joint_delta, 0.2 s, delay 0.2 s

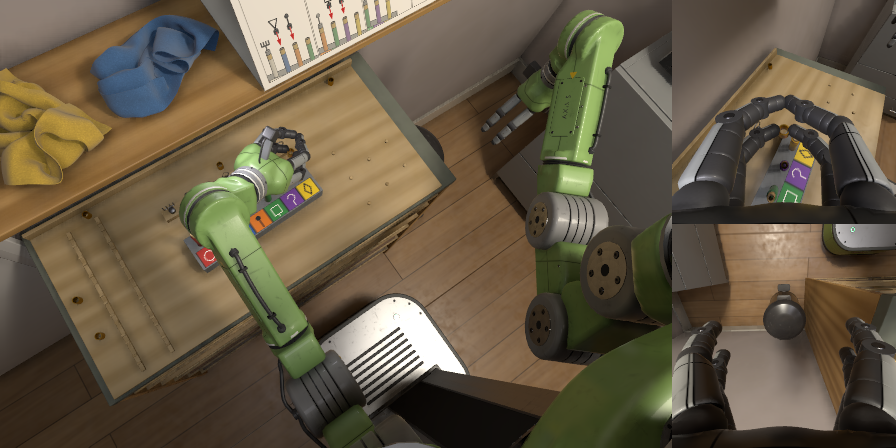R joints 42 -20 94 38 121 147 -11, 389 -471 75, 0 0 -100, 0 100 0, 126, tips 18 -74 147, 18 74 147, -18 74 147, -18 -74 147. L joints -1 -26 86 57 79 -103 69, 555 9 171, 37 -73 -57, -89 -45 0, 0, tips 19 6 146, 18 -5 145, -18 -12 146, -18 13 146. Torso joints 649. Base. Camera 252 188 894, 18 -21 -96, -56 -82 8

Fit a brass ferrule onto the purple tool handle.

R500499496504502496503500 L560508490474608395458500t500494497i500510495m500511496r500488495 T502 B500500500
